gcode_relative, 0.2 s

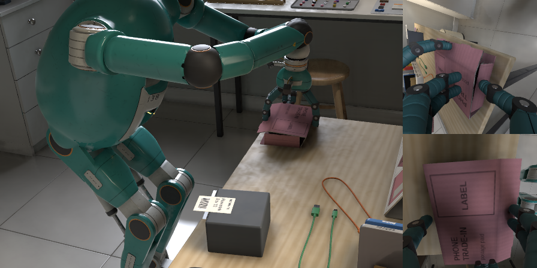R 541 -13 45, -8 0 -100, -99 -9 8, 116, tips 0 -67 146, 12 67 146, -12 66 146. L 510 82 47, 11 -76 -65, -17 63 -76, 25, tips 0 22 145, 12 -20 147, -12 -20 147. Base. Camera 915 -1310 725, -39 79 -47, 91 41 -8

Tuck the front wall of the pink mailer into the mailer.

T1 G91 G1 X-0.1 Y0.0 Z-2.0 A0.0 B0.0 C0.0 S115.0
